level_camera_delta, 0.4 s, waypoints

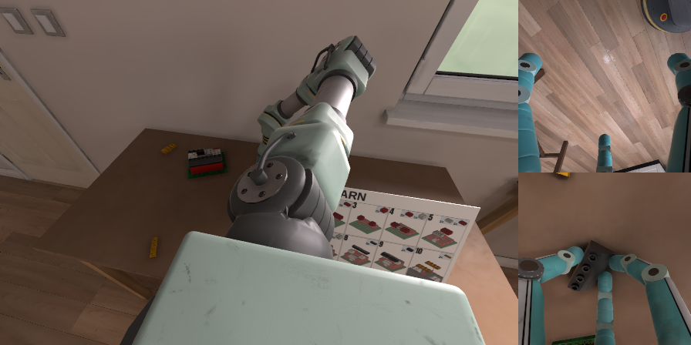R 43 624 588, 0 100 0, -56 0 -83, 27, tips 0 -36 147, 12 8 148, -12 8 148. L -157 317 -667, 0 100 0, 21 0 98, 142, tips 0 82 147, 71 -41 147, -71 -41 147. Base. Head -78 47. Camera 1402, 0 73 68, 100 0 0

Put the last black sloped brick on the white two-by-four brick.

R500500500500500500479t500507498i493494497m509492495 L500500500 B500500500
